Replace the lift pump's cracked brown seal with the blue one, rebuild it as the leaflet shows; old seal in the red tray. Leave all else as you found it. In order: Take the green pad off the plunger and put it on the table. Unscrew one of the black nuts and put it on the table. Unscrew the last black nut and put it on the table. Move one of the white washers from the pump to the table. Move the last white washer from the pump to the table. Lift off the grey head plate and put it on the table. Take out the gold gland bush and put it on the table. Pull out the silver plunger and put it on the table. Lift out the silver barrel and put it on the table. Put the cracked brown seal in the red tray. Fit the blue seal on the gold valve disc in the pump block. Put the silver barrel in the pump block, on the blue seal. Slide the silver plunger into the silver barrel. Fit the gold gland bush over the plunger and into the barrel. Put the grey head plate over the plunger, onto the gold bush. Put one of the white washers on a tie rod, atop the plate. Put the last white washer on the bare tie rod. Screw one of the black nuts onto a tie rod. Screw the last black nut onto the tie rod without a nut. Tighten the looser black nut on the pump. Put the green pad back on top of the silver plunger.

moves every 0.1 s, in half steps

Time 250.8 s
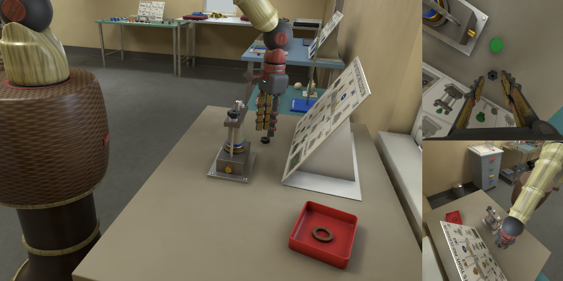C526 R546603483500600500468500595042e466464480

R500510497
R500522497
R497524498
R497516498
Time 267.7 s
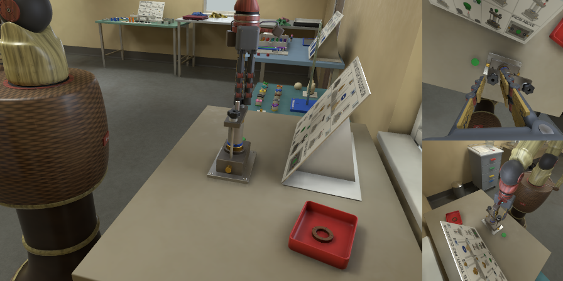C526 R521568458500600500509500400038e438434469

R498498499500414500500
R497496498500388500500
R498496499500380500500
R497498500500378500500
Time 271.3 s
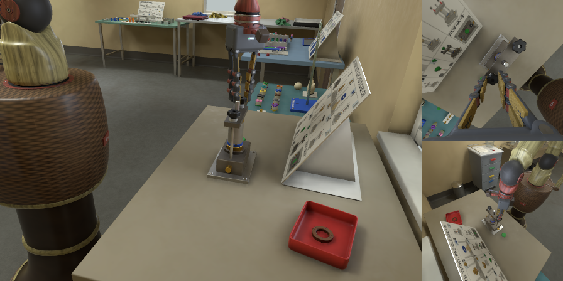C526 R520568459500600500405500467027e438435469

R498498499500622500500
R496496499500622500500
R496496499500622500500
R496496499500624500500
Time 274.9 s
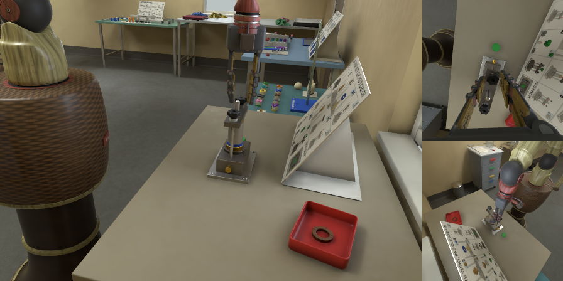C526 R521569458500600500599500515038e438435469

R497496500500378500500
R496496499500378500500
R498496499500378500500
R498498499500378500500
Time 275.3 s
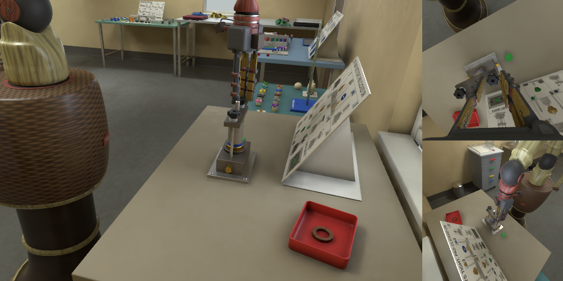C526 R521568459500600500551500586038e438434469

R498498499500376500500
R498498499500376500500
R497498500500378500500
R497496500500378500500
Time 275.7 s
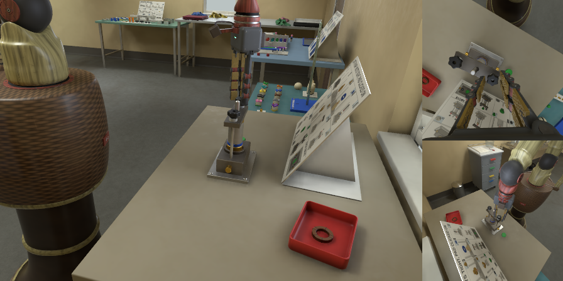C526 R521569459500600500464500593038e438435468

R497496500500378500500
R500496500500378500500
R497498500500378500500
R497498500500376500500
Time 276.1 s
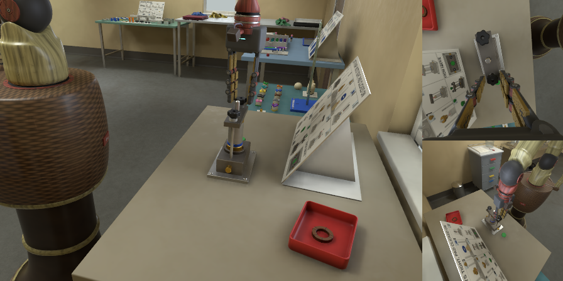C526 R521569459500600500405500531038e438435469

R497498500498378499500
R497496500498388499500
R496496499500404500481
R497496498500438500500
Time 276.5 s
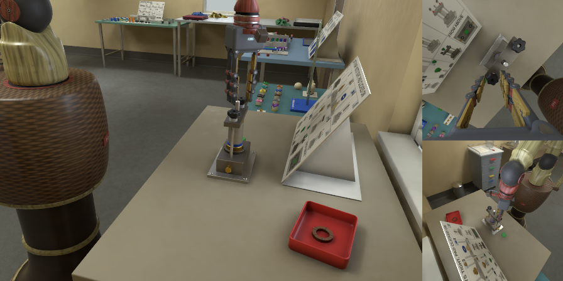C526 R520569459500600499412500452038e438434469

R498498499500474500500
hold
hold
hold
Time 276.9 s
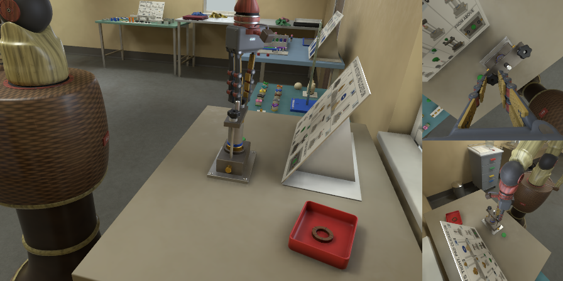C526 R520569458500600499418500442028e438435469

hold
hold
hold
hold
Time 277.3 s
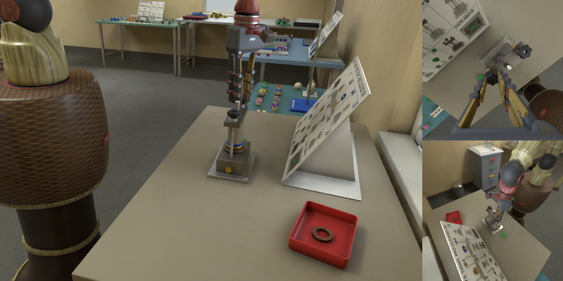C526 R520569458500600499418500442027e438435469

hold
hold
R497496498500550500490
R497496498501600498500
R497496498501620498500
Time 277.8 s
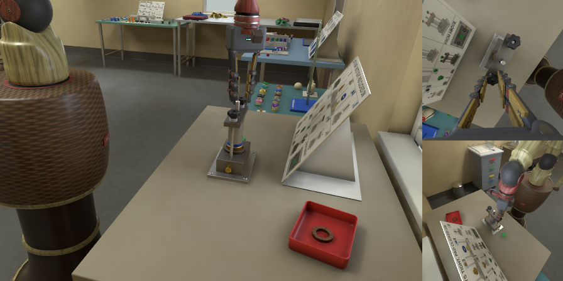C526 R521569459500600500401500484027e438435469

R497496498500622500500
R497496498500624500500
R497496498501624498500
R496496499501624498500
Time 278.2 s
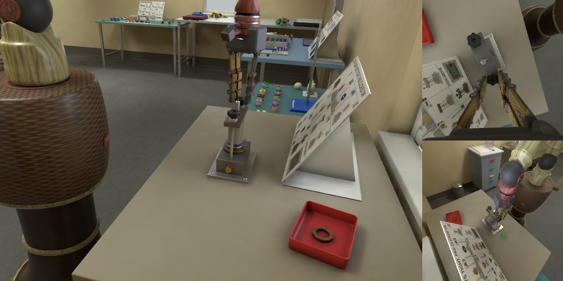C526 R521569459500600500426500567027e438435469

R496498499500624500500
R496498499500624500500
R496498499500624500500
R496496499500624500500
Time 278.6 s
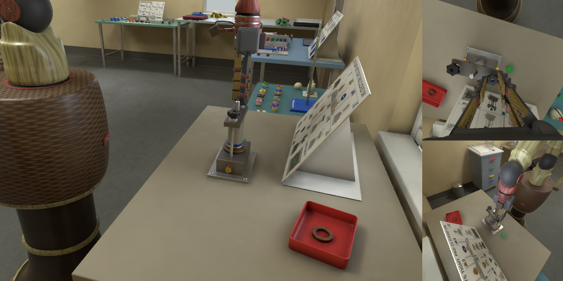C526 R521569459500600500506500600027e438435469

R494496501500624500500
R494496501500624500500
R494496501500624500500
R494496501500622500500
